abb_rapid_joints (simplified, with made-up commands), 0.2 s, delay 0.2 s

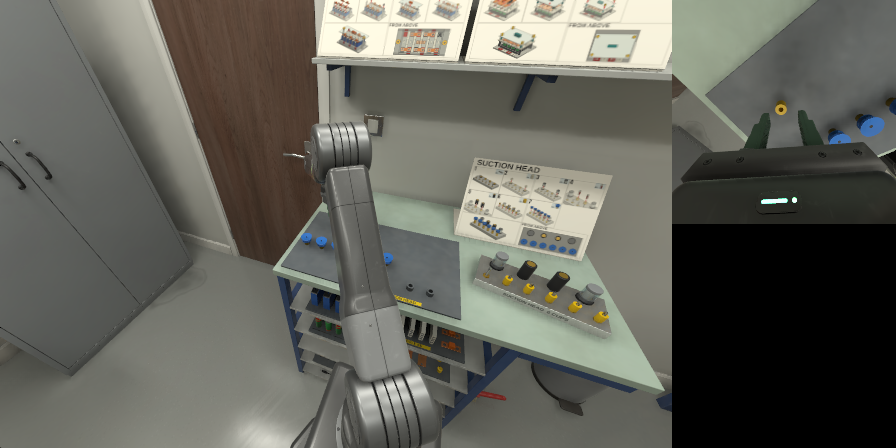R joints -35 54 56 0 70 63, 625 310 955, -1 -1 -100, -48 -88 1, 40. Torso joints 480. Base. Camera -87 34 1533, 73 28 -63, 36 -93 0
MoveAbsJ [-34.6,54.4,55.8,-0.3,70.2,63.5], v10, fine, tool0;
g_MoveTo 39.8;
Set_torso [480.1];
Set_base [0.0,0.0,0.0];

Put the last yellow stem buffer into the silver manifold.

MoveAbsJ [-34.9,56.2,56.0,-0.1,67.9,63.7], v40, fine, tool0;
